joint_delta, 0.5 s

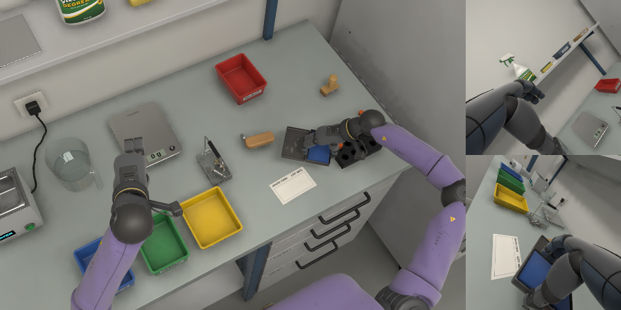R joints -44 118 51 85 -49 53 139, 574 -376 105, 3 4 -100, 66 75 4, 67, tips 17 -1 106, 26 81 106, 7 82 106. L joints 125 27 -53 80 66 -89 32, 581 149 460, 43 -13 -89, -85 26 -45, 83, tips 16 11 104, 26 -92 107, 7 -92 107. Torso joints 261. Camera 78 245 1393, 41 -26 -87, -49 -87 4

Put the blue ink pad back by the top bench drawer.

R510555447461456412652485t501528499i500480498m500488500 L503499500498501499499500t500500500i500500500m500500500 T498
